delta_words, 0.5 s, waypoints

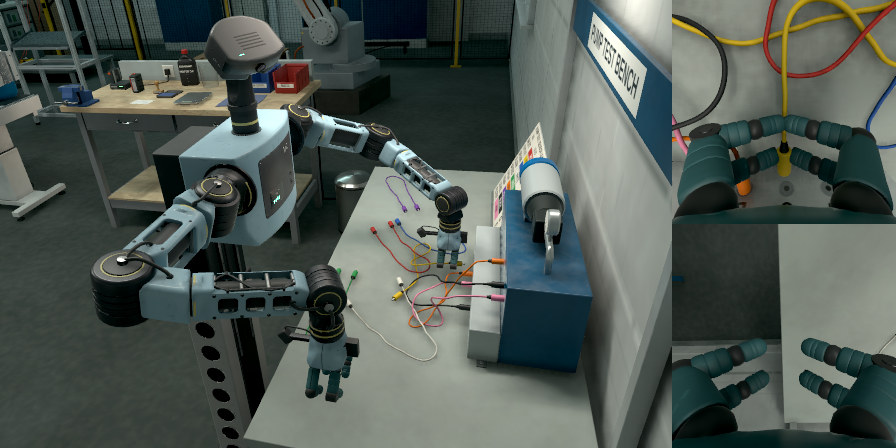R -53 733 674, 0 100 0, 27 0 96, 29, tips 19 -22 109, 19 23 109, -19 23 109, -19 -23 109. L 271 892 1257, 0 100 0, 27 0 96, 0, tips 19 6 109, 19 -6 108, -19 -11 107, -19 12 107. Base. Camera 917, -3 50 87, 100 6 0

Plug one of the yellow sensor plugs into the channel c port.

R down 1 tipleft 1 open 1t500500499i500500500m500500500r500500500 L right 26 up 2 near 5 tipaway 0t500487488i500519481m500518484r500481483 B500499500
